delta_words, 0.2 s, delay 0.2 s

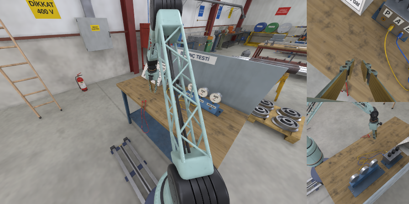R 0 608 970, 5 99 13, 94 0 -33, 30. Base. Camera 716, 0 62 78, 100 0 0

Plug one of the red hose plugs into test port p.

R left 80 down 2 near 57 tipnear 1 ccw 13 B500500500
